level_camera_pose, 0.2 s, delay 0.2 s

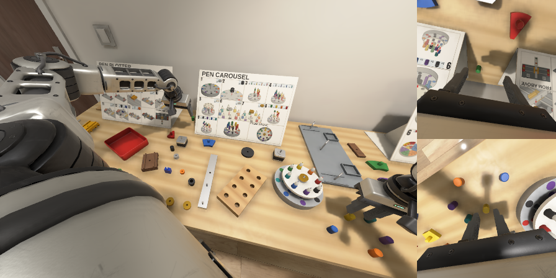R 440 435 135, 0 100 0, -90 0 43, 31. L -127 397 582, 11 92 39, -97 0 26, 78. Base. Head 40 45. Camera 1270, 0 71 71, 100 0 0
R610609284500600500410500543031 L468599395511592539403500526078 B500500500 E500500

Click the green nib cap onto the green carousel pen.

L468603395511591539403500526078
